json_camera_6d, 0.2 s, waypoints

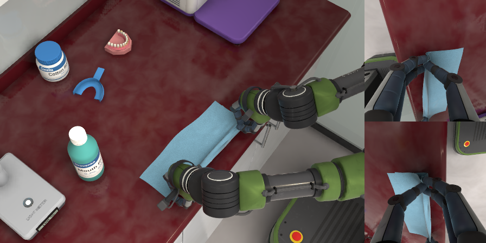R 156 4 1236, -17 36 92, 74 66 -12, 0, tips 0 -6 145, 12 5 146, -12 0 146. L -12 169 1141, -17 36 91, -67 -72 16, 0, tips 0 6 146, 12 -5 147, -12 -5 147. Camera 1104, 1 -49 -87
{"right": {"position": [0.156, 0.004, 1.236], "rotation": [0.646, -0.662, 0.381, 0.744, 0.656, -0.123], "gripper": 0.000, "thumb": [0.000, -0.006, 0.145], "index": [0.012, 0.005, 0.146], "middle": [-0.012, 0.000, 0.146]}, "left": {"position": [-0.012, 0.169, 1.141], "rotation": [-0.722, 0.585, -0.369, -0.670, -0.724, 0.163], "gripper": 0.000, "thumb": [0.000, 0.006, 0.146], "index": [0.012, -0.005, 0.147], "middle": [-0.012, -0.005, 0.147]}}

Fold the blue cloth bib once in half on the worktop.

{"right": {"position": [0.156, 0.005, 1.235], "rotation": [0.646, -0.661, 0.381, 0.743, 0.659, -0.116], "gripper": 0.000, "thumb": [0.000, -0.011, 0.143], "index": [0.012, 0.011, 0.145], "middle": [-0.012, 0.008, 0.145]}, "left": {"position": [-0.011, 0.169, 1.141], "rotation": [-0.716, 0.595, -0.366, -0.676, -0.721, 0.150], "gripper": 0.000, "thumb": [0.000, 0.011, 0.144], "index": [0.012, -0.011, 0.145], "middle": [-0.012, -0.011, 0.145]}}
